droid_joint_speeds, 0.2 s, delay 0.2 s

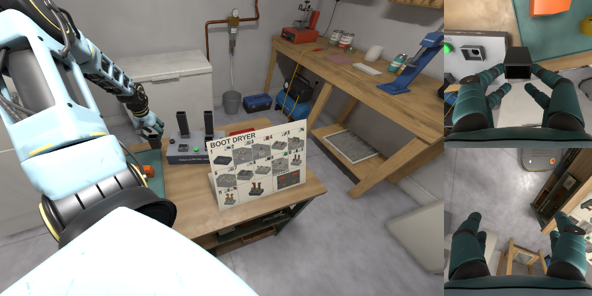R joints -11 132 25 120 -50 79 129, 382 -259 383, 0 0 -100, 0 100 0, 112, tips 19 -66 131, 19 66 131, -19 66 131, -19 -66 131. L joints -13 133 -51 99 -28 28 94, 296 630 183, 11 13 -99, -71 70 1, 36, tips 19 25 131, 19 -27 131, -19 -19 130, -19 19 130. Torso joints 775. Base. Head 42 48. Camera 111 54 674, 49 45 -74, 67 -74 0

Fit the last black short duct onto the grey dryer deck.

[0.00, 0.00, 0.00, 0.00, 0.00, 0.00, 0.00, 0.00, 0.000, 0.000, 0.000, 0.000, 0.000, 0.000, 0.000, 0.000, 0.000, 0.000, 0.000, 0.000, -0.50, 0.17, 0.51, -0.03, 0.07, -0.08, 0.35, 0.81, 0.000, 0.000, 0.000, 0.000, 0.002, -0.002, 0.000, 0.007, 0.000, 0.000, -0.003, 0.000, 0.000, 0.000, 0.000, 0.00, 0.00, 0.00]
